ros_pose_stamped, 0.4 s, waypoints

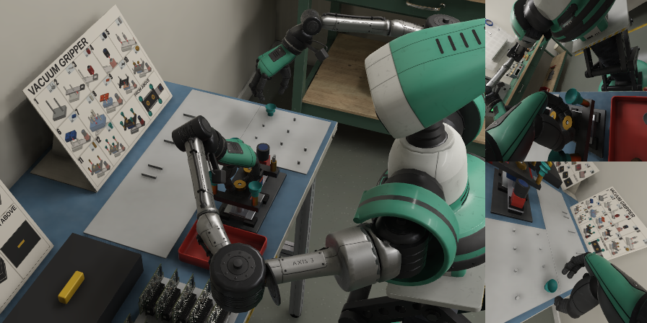R 506 -355 70, 7 -8 -99, 70 71 -1, 44, tips 15 18 124, 23 77 125, 6 76 125, -10 40 66, -21 39 59. L 440 46 107, 11 -14 -99, 72 69 -2, 20, tips 16 -31 123, 24 -66 125, 6 -65 125, -10 -40 60, -21 -40 54. Base. Camera 28 1088 1169, 27 -70 -66, -93 -37 0
right_pose: {position: {x: 0.5064, y: -0.3554, z: 0.0700}, orientation: {x: 0.379, y: 0.924, z: -0.023, w: 0.050}}
right_gripper: {position: 0.0438}
right_thumb: {thumb_x: 0.0154, thumb_y: 0.0175, thumb_z: 0.1239}
right_index: {index_x: 0.0234, index_y: 0.0765, index_z: 0.1252}
right_middle: {middle_x: 0.0060, middle_y: 0.0761, middle_z: 0.1252}
right_ring: {ring_x: -0.0095, ring_y: 0.0401, ring_z: 0.0662}
right_little: {little_x: -0.0213, little_y: 0.0395, little_z: 0.0595}
left_pose: {position: {x: 0.4398, y: 0.0459, z: 0.1075}, orientation: {x: 0.390, y: 0.917, z: -0.042, w: 0.075}}
left_gripper: {position: 0.0202}
left_thumb: {thumb_x: 0.0162, thumb_y: -0.0306, thumb_z: 0.1234}
left_index: {index_x: 0.0235, index_y: -0.0664, index_z: 0.1249}
left_middle: {middle_x: 0.0064, middle_y: -0.0652, middle_z: 0.1247}
left_ring: {ring_x: -0.0097, ring_y: -0.0401, ring_z: 0.0599}
left_little: {little_x: -0.0211, little_y: -0.0396, little_z: 0.0543}
base: {forward: 0.0000, left: 0.0000, turn_left: 0.000}

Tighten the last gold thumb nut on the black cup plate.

right_pose: {position: {x: 0.5059, y: -0.3552, z: 0.0703}, orientation: {x: 0.379, y: 0.924, z: -0.023, w: 0.050}}
right_gripper: {position: 0.0440}
right_thumb: {thumb_x: 0.0153, thumb_y: 0.0181, thumb_z: 0.1239}
right_index: {index_x: 0.0233, index_y: 0.0766, index_z: 0.1251}
right_middle: {middle_x: 0.0068, middle_y: 0.0758, middle_z: 0.1251}
right_ring: {ring_x: -0.0095, ring_y: 0.0401, ring_z: 0.0663}
right_little: {little_x: -0.0215, little_y: 0.0392, little_z: 0.0589}
left_pose: {position: {x: 0.4387, y: 0.0462, z: 0.1080}, orientation: {x: 0.189, y: 0.978, z: -0.022, w: 0.081}}
left_gripper: {position: 0.0248}
left_thumb: {thumb_x: 0.0154, thumb_y: -0.0281, thumb_z: 0.1238}
left_index: {index_x: 0.0237, index_y: -0.0692, index_z: 0.1251}
left_middle: {middle_x: 0.0065, middle_y: -0.0675, middle_z: 0.1250}
left_ring: {ring_x: -0.0097, ring_y: -0.0402, ring_z: 0.0615}
left_little: {little_x: -0.0211, little_y: -0.0397, little_z: 0.0557}
base: {forward: 0.0000, left: 0.0001, turn_left: 0.000}
